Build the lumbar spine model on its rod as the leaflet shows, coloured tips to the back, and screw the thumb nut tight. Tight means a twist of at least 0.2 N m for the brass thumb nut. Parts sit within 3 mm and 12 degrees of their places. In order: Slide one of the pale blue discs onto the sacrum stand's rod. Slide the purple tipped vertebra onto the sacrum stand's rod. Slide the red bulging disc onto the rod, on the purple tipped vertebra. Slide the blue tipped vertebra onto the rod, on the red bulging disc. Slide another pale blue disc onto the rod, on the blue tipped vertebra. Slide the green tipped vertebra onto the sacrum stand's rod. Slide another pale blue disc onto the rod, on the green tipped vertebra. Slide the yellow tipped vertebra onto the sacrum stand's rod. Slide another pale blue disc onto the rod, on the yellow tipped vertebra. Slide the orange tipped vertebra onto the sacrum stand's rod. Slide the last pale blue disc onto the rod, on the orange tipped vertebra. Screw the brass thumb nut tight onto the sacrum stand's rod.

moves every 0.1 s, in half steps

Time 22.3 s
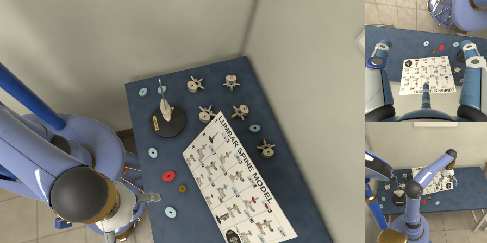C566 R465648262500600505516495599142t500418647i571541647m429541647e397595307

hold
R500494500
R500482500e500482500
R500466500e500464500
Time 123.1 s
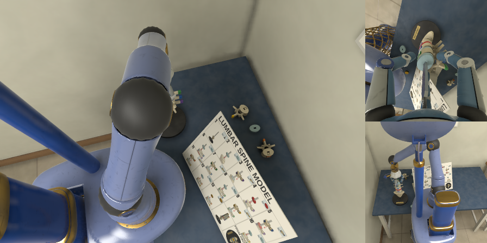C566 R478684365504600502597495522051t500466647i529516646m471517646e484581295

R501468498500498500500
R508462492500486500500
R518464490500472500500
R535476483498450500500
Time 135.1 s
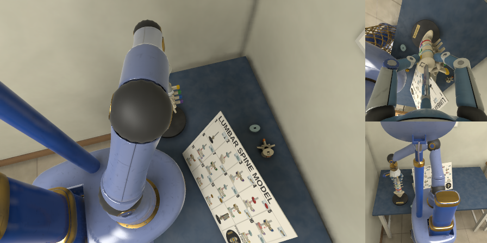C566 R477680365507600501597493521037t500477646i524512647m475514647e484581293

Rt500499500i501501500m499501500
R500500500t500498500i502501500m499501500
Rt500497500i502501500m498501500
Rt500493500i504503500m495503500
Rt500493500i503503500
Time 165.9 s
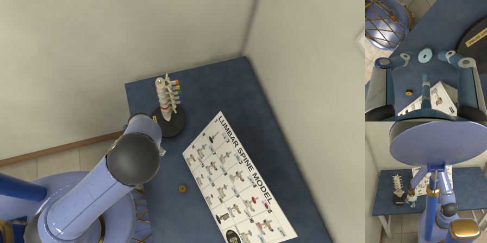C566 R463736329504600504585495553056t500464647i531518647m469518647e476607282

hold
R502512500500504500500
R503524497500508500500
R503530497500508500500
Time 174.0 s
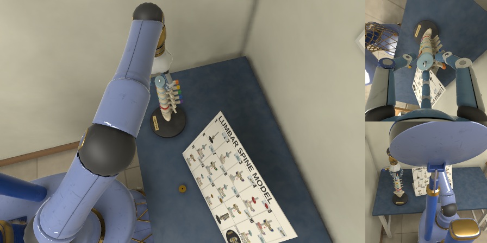C566 R478667365504600502598496519046t500468647i527515646m473515646e467599285

hold
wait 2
R500484500
R501468498500498500500
R505462486500492500500
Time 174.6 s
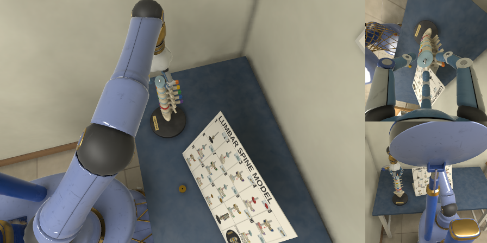C566 R478663365504600502598496520048t500468647i527516646m472516646e466598285

R512464472500486500500
R522480447500472500500e507486451
R530498425500456500500e514484431
R532520410500444500500e516484418
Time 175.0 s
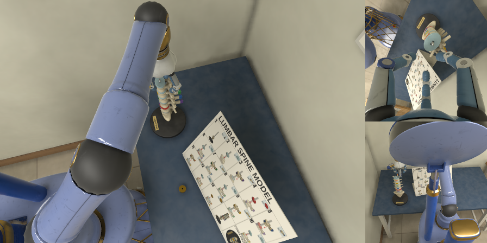C566 R483659354504600504592495540048t500468647i527516646m472516646e467594275

R531540404498434500500e517490414
R526560403498428500500e521502415
R521572409498426500500e526512420
R515582416498424500500e530522425
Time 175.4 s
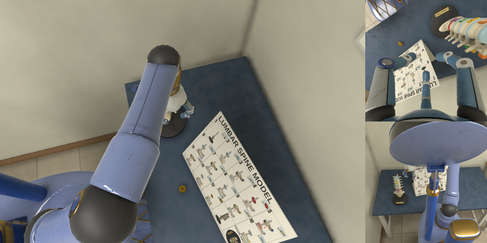C566 R490671332502600505558495581048t500468647i527516646m472516646e471594255

R511584423498426500500e531530433
R507588424498426500500e534536434
R505590427500428500500e535542438
R506592429500428500500e533548441
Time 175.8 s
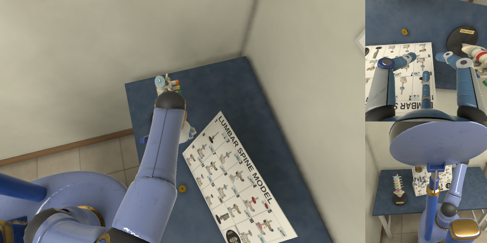C566 R492691316500600505506495600048t500468647i527516646m472516646e478602241

R504592429498426500500e530552444
R502592432498426500500e527554448
R503594436500428500500e523556451
R502592440500432500500e520556456
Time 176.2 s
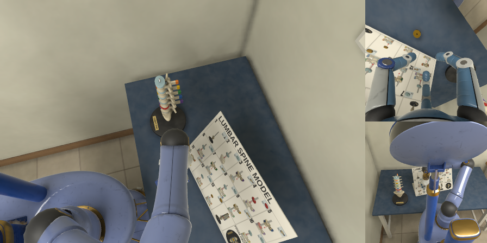C566 R494712301496600504452495587048t500468647i528516646m472516646e485614228

R503592444500436498500e520556462
R502584456500450498500e517550475
R501570469500466498500e515542486
R500552482500480498500
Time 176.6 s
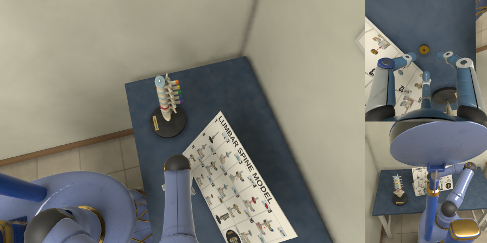C566 R495730292495600503422495562048t500468647i528516646m472516646e489626222

R500534492500492500500
R500518498498498500500
hold
hold
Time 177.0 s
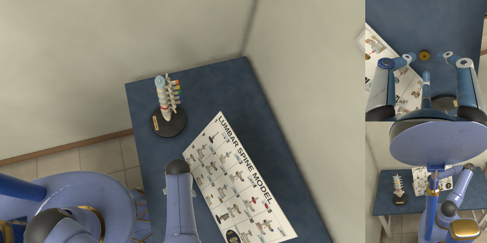C566 R495735291495600502420495559048t500468647i528516646m472516646e490628223

hold
hold
R504512499
R506526499
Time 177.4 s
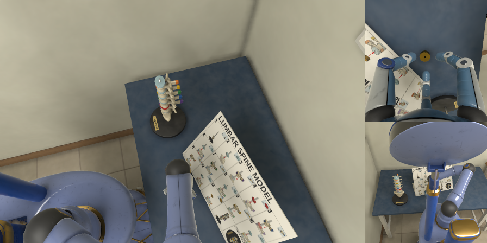C566 R495737291495600502420495559048t500468647i528516646m472516646e490629223

R506532499
R504534499
R502528500
R500522500e506520499
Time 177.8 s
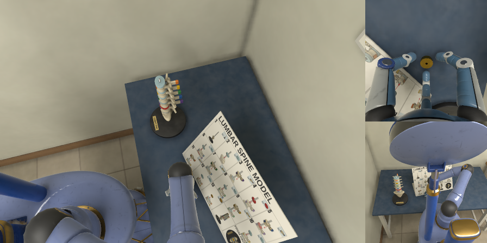C566 R496744291495600502420495559048t500468647i528516646m472516646e493633224

R500512500
hold
Rt500506500i496497500m504497500
Rt500511500i491495500m509495500
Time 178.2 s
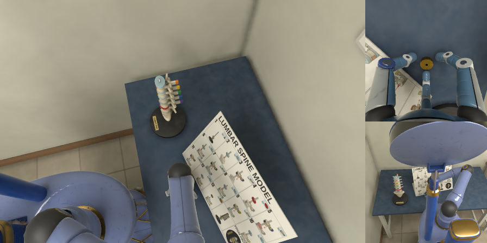C566 R496745291496600502420496559044t500470647i526515646m474515646e493635224

Rt500513500i490494500m510494500
Rt500513499i490494500m510494500
Rt500502499i498499499m501499499
Rt500503498i495498498m505497498
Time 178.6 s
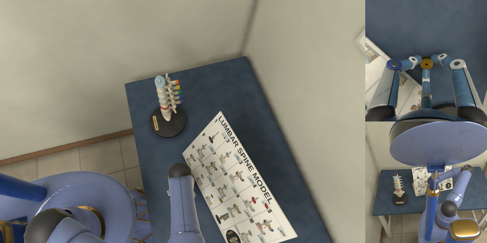C566 R496745291496600502420495559025t500480646i518510646m481510646e493635224

Rt500506496i491496495m509496495
R500492500t500508497i490495496m510495496
R500474500
R497448507500496500500t500506498i491495496
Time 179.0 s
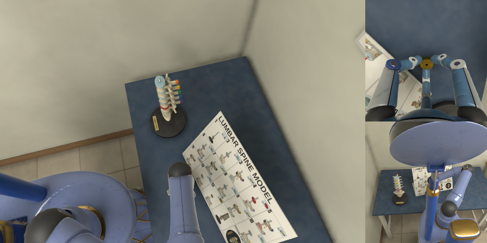C566 R496741291495600502419495559023t500482646i517510646m482510646e492633224

R496424517500488500500e483456498
R490408535500478500500e483454508
R484400553500466500500e489456523
R481398568500458500500e494460534
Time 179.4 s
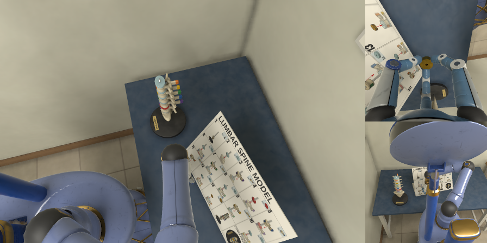C566 R494720300496600501409496542023t500481646i517510646m483510646e489623226

R480400573500456502500e498468542
R479400575500456502500e498474546
R477398577500454500500e500478553
R476400580500454500500e502482559
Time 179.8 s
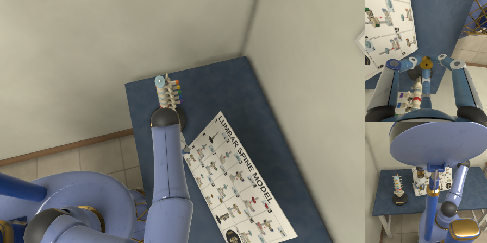C566 R489698317496600500400496509023t500481646i517510646m483510646e488616236

R476402580500456502500
R476404580500456502500
R478406581500456500500
R479406585500456500500e495490583
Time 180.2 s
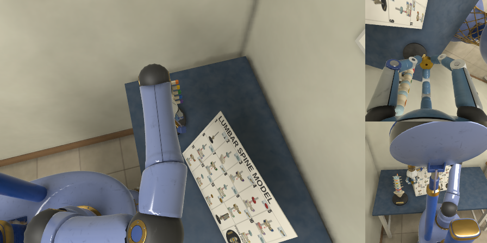C566 R484677335496600498403496476023t500481646i517510646m483510646e487612251

R480408589500458500500e491494591
R483414592500458500500e484496598
R482418597500458500500
R486432590502464500500
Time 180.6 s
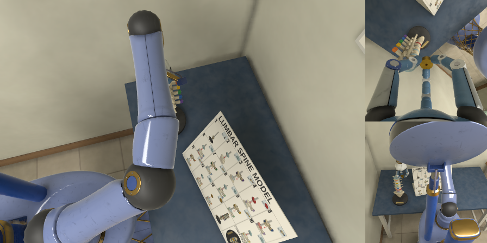C566 R480659356496600496415495448023t500481646i517509646m483510646e484611272

R490450578502470500500
R492470562501478498500
R495492540501486498500m509494495e477496540
R499502521501492498500e486494518
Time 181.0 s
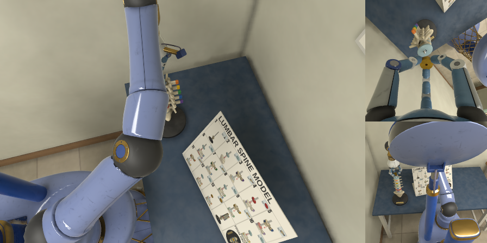C566 R478654367497600496424495436023t500481646i517509646m483510646e477611287

Re493496506
R500502502
hold
hold
R500498500
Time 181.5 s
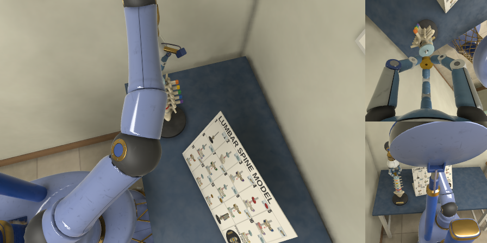C566 R478654368498600497424496435023t500481646i517509646m483510645e477610287

Rm508494496
hold
hold
R502502500
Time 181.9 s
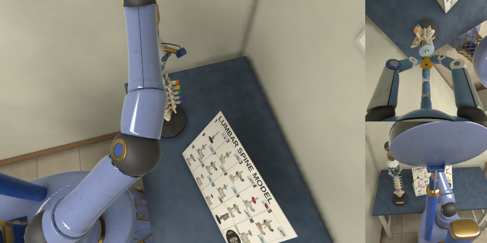C566 R478654368498600497424496435023t500481646i517509646m483510645e477610287

R504506499
R505510497
R505510497
R506510499
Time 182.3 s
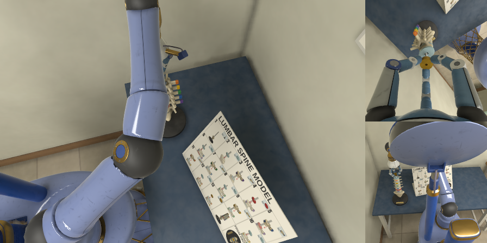C566 R479656367498600497424496435023t500481646i517509646m483510645e477611286

R504510499
R503510497
R501510498
R502510500
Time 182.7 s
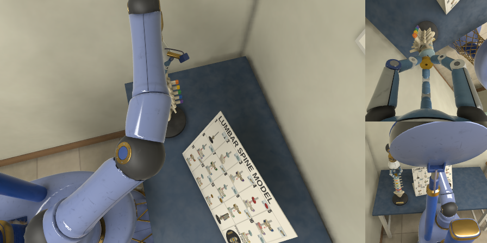C566 R480659367498600497424496435023t500481646i517509646m483510645e478612286

R500510500
R500510500
R500510500
R500512500
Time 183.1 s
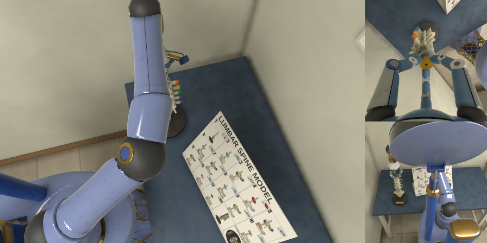C566 R480661367498600497424496435023t500481646i517509646m483510645e479612286

R500512498
R500510498
R502510500
R502506500500500502500
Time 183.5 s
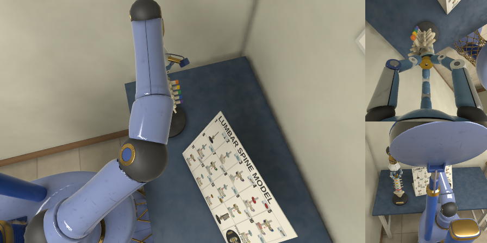C566 R480664367498600497424496435023t500481646i517509645m483510645e480613285

R500502500
hold
hold
R500502500500548500500
R500502500500594500500e489482498
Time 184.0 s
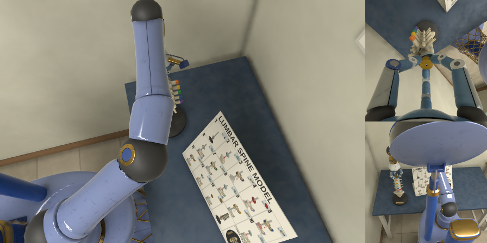C566 R480664367496600497416496447023t500481646i517509645m483510645e479612285

R500500498498612500500t500507497m507492496
R500502500500612500500
R500500500500612500500e483478498
R500500500500612500500
